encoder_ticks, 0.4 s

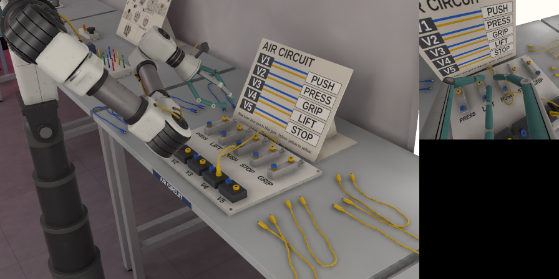R joints 39 13 -74 112 -3 -109 -155, 565 6 167, 66 -20 -72, -58 -74 -33, 23, tips 0 -18 199, 15 9 199, -16 9 199. Torso joints 519. Base. Camera -86 -1457 902, 32 82 -48, 91 -40 -7
2497,2199,1204,3321,2016,804,282,23,0,-18,199,15,9,199,-16,9,199,519,0,0,2048

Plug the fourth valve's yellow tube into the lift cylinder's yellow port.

2468,2155,1324,3287,2059,795,400,23,0,-18,199,16,9,200,-15,9,200,519,0,0,2048
